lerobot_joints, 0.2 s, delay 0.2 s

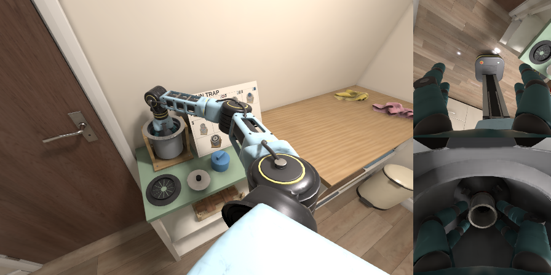R joints 73 54 -70 71 -101 93 -41, 550 -393 89, -1 0 -100, -56 -83 0, 44, tips 19 -30 131, 19 30 131, -19 30 131, -19 -30 131. L joints 107 30 -75 88 -75 113 -27, 462 115 331, 0 0 -100, 0 -100 0, 112, tips 19 66 131, 19 -66 131, -19 -66 131, -19 66 131. Torso joints 680. Base. Head -56 41. Camera 102 -70 567, 42 -62 -66, -82 -57 0
{"right_j1.pos": 73.1, "right_j2.pos": 54.2, "right_j3.pos": -70.1, "right_j4.pos": 70.9, "right_j5.pos": -101.3, "right_j6.pos": 92.6, "right_j7.pos": -41.2, "right_grip.pos": 39, "right_thumb_x.pos": 18.6, "right_thumb_y.pos": -29.8, "right_thumb_z.pos": 130.7, "right_index_x.pos": 18.6, "right_index_y.pos": 30.3, "right_index_z.pos": 130.8, "right_middle_x.pos": -18.6, "right_middle_y.pos": 30.1, "right_middle_z.pos": 130.7, "right_ring_x.pos": -18.6, "right_ring_y.pos": -29.8, "right_ring_z.pos": 131.2, "left_j1.pos": 106.6, "left_j2.pos": 30.0, "left_j3.pos": -74.9, "left_j4.pos": 88.1, "left_j5.pos": -75.4, "left_j6.pos": 113.3, "left_j7.pos": -27.0, "left_grip.pos": 100, "left_thumb_x.pos": 18.6, "left_thumb_y.pos": 66.1, "left_thumb_z.pos": 131.0, "left_index_x.pos": 18.6, "left_index_y.pos": -66.1, "left_index_z.pos": 131.0, "left_middle_x.pos": -18.6, "left_middle_y.pos": -66.1, "left_middle_z.pos": 131.0, "left_ring_x.pos": -18.6, "left_ring_y.pos": 66.1, "left_ring_z.pos": 131.0, "t1.pos": 679.6, "forward.pos": 0.0, "left.pos": 0.0, "turn_left.pos": 0.0, "pan.pos": -55.5, "tilt.pos": 41.5}

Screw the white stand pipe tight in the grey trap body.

{"right_j1.pos": 73.5, "right_j2.pos": 54.6, "right_j3.pos": -71.0, "right_j4.pos": 71.6, "right_j5.pos": -101.1, "right_j6.pos": 91.8, "right_j7.pos": -70.1, "right_grip.pos": 39, "right_thumb_x.pos": 18.3, "right_thumb_y.pos": -29.7, "right_thumb_z.pos": 130.1, "right_index_x.pos": 18.6, "right_index_y.pos": 30.5, "right_index_z.pos": 130.7, "right_middle_x.pos": -18.6, "right_middle_y.pos": 30.1, "right_middle_z.pos": 130.7, "right_ring_x.pos": -18.6, "right_ring_y.pos": -30.5, "right_ring_z.pos": 130.8, "left_j1.pos": 106.5, "left_j2.pos": 30.0, "left_j3.pos": -74.9, "left_j4.pos": 88.1, "left_j5.pos": -75.4, "left_j6.pos": 113.3, "left_j7.pos": -27.0, "left_grip.pos": 100, "left_thumb_x.pos": 18.6, "left_thumb_y.pos": 66.1, "left_thumb_z.pos": 131.0, "left_index_x.pos": 18.6, "left_index_y.pos": -66.1, "left_index_z.pos": 131.0, "left_middle_x.pos": -18.6, "left_middle_y.pos": -66.1, "left_middle_z.pos": 131.0, "left_ring_x.pos": -18.6, "left_ring_y.pos": 66.1, "left_ring_z.pos": 131.0, "t1.pos": 679.6, "forward.pos": -0.1, "left.pos": 0.0, "turn_left.pos": 0.0, "pan.pos": -55.5, "tilt.pos": 41.5}
